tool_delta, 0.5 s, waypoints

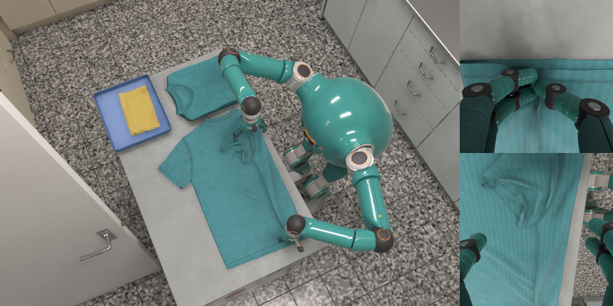R 67 1620 797, 0 100 0, 90 0 43, 109, tips 0 -64 145, 12 63 147, -12 63 147. L 227 1770 392, 0 100 0, -94 0 -33, 0, tips 0 5 143, 12 -7 145, -12 -7 145. Base. Camera 1794, -1 92 40, 100 1 0

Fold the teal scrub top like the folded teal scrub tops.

R500500500500500500501t500500501i500500500m500500500 L500505487500500500522t500516503i500488502m500487502 B500500500
